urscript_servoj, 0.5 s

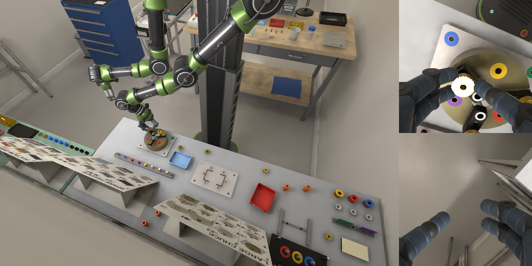R joints 51 1 93 -39 -85 -101, 276 -579 962, -1 0 -100, 64 77 0, 34, tips 0 -26 146, 12 25 147, -12 25 146. L joints -58 38 34 -5 -111 -8, 357 -206 941, 0 -1 -100, -42 91 -1, 17, tips 0 17 145, 12 -17 146, -12 -17 146. Torso joints 838. Base. Camera 762 405 1808, -48 -32 -81, -50 86 -4
servoj([0.8983, 0.0121, 1.6148, -0.6864, -1.4858, -1.7674]) # right
rq_move(187) # right
set_thumb([0.000, -0.026, 0.146]) # right
set_index([0.012, 0.025, 0.147]) # right
set_middle([-0.012, 0.025, 0.146]) # right
servoj([-1.0119, 0.6648, 0.5901, -0.0842, -1.9383, -0.1322]) # left
rq_move(221) # left
set_thumb([0.000, 0.017, 0.145]) # left
set_index([0.012, -0.017, 0.146]) # left
set_middle([-0.012, -0.017, 0.146]) # left
set_torso([0.838])
set_base([0.000, 0.000, 0.0000])

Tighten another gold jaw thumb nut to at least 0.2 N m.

rq_move(186) # right
set_thumb([0.000, -0.027, 0.146]) # right
set_index([0.012, 0.025, 0.146]) # right
set_middle([-0.012, 0.024, 0.146]) # right
servoj([-1.0615, 0.6104, 0.6884, -0.3409, -1.9001, -0.5285]) # left
rq_move(251) # left
set_thumb([0.000, 0.009, 0.142]) # left
set_index([0.012, -0.012, 0.144]) # left
set_middle([-0.012, -0.009, 0.143]) # left
set_base([0.000, 0.000, 0.0001])
